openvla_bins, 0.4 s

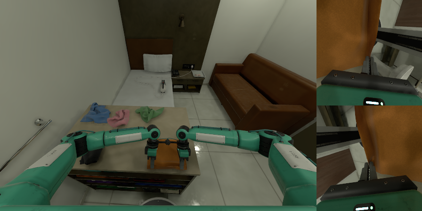R 138 362 626, -2 99 12, 3 -12 99, 3. L -35 358 630, -3 99 12, -4 12 -99, 2. Base. Head 0 42. Camera 1521, 0 -74 -67

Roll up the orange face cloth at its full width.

128 127 137 94 127 129 15 128 126 137 93 127 129 0 128 128 128 128 128
